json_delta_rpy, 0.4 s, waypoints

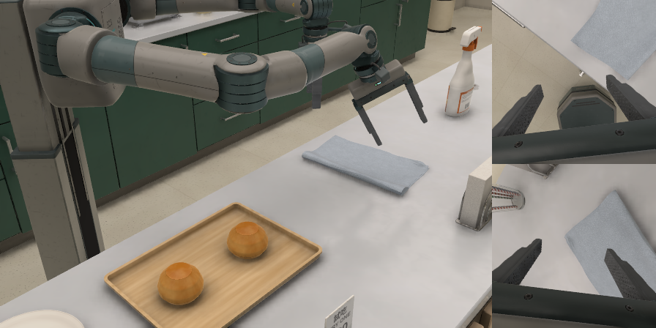R 854 -185 131, 48 4 -88, -88 -2 -48, 110. L 664 48 130, 0 0 -100, 3 -100 0, 110. Camera 495 -1360 703, -2 87 -49, 100 1 -4

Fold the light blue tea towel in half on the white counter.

{"done": true}
